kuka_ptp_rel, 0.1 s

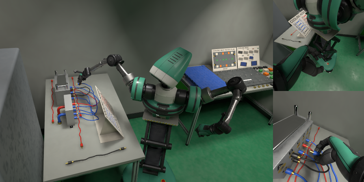R joints 45 138 -125 76 -80 21 -75, -252 -815 1017, 12 -29 -95, -87 -49 4, 13, tips 15 32 124, 25 59 125, 7 61 125, -10 43 56, -22 42 51. L joints -2 132 0 117 -20 88 94, 253 291 1143, -35 20 -92, 32 94 8, 29, tips 15 -25 124, 24 -69 125, 7 -68 125, -10 -40 66, -21 -39 60. Torso joints 321. Base. Camera 1289 -32 2093, -82 -12 -56, -19 98 8

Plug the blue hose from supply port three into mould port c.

R: PTP_REL {A1 0.90, A2 -1.40, A3 -1.61, A4 -1.06, A5 -0.23, A6 -0.88, A7 0.92}
R: GRIP(0.2)
L: PTP_REL {A1 -0.10, A2 0.00, A3 0.04, A4 -0.08, A5 0.00, A6 0.02, A7 -0.03}
L: GRIP(29.2)
SET_base({forward -0.4, left 0.2, turn_left 0.00})
